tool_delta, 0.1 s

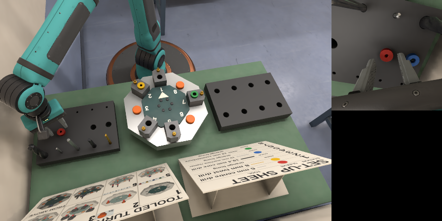R -360 707 302, 0 100 0, -80 0 -61, 41. Camera 777, 2 88 47, 100 -3 0

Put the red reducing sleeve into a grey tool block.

R501500507
